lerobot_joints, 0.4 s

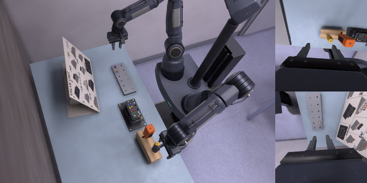R joints 23 6 13 104 -23 68 -91, 383 -336 271, 0 0 -100, 100 -1 0, 32. L joints -37 13 -53 98 -9 69 -12, 407 329 285, 0 0 -100, 0 -100 0, 76. Torso joints 596. Base. Camera 773 490 1349, -30 -40 -86, -90 42 12
{"right_j1.pos": 22.9, "right_j2.pos": 5.7, "right_j3.pos": 13.4, "right_j4.pos": 104.0, "right_j5.pos": -22.6, "right_j6.pos": 68.5, "right_j7.pos": -90.8, "right_grip.pos": 29, "left_j1.pos": -36.9, "left_j2.pos": 13.1, "left_j3.pos": -52.9, "left_j4.pos": 98.3, "left_j5.pos": -9.3, "left_j6.pos": 68.8, "left_j7.pos": -12.0, "left_grip.pos": 69, "t1.pos": 596.1, "forward.pos": 0.0, "left.pos": 0.0, "turn_left.pos": 0.0}

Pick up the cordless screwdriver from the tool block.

{"right_j1.pos": 22.9, "right_j2.pos": 5.7, "right_j3.pos": 13.4, "right_j4.pos": 104.0, "right_j5.pos": -22.6, "right_j6.pos": 68.5, "right_j7.pos": -90.7, "right_grip.pos": 27, "left_j1.pos": -38.1, "left_j2.pos": 12.9, "left_j3.pos": -52.7, "left_j4.pos": 98.9, "left_j5.pos": -9.7, "left_j6.pos": 68.9, "left_j7.pos": -10.4, "left_grip.pos": 69, "t1.pos": 596.1, "forward.pos": -0.1, "left.pos": 0.0, "turn_left.pos": 0.0}
